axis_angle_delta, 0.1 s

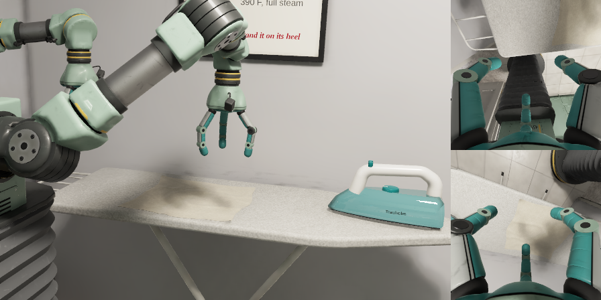R 438 -438 1068, -2 1 -100, 19 98 1, 96, tips 0 -60 147, 47 27 147, -47 27 147. L 462 -46 1097, -2 -1 -100, 39 -92 0, 96, tips 0 61 147, 47 -27 147, -47 -27 147. Camera -699 -739 1341, 94 25 -23, 26 -96 3

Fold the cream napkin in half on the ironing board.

right position: 0.6 0.3 -1.7; rotation: 0.01 0.01 -1.00 5.5; gripper: 7.7; thumb: 0.0 0.8 0.0; index: -1.0 -0.6 0.0; middle: 1.0 -0.6 0.0
left position: 0.4 -2.2 -2.1; rotation: 0.01 0.00 1.00 12.0; gripper: 7.8; thumb: 0.0 -0.8 0.0; index: -1.0 0.6 0.0; middle: 1.0 0.6 0.0
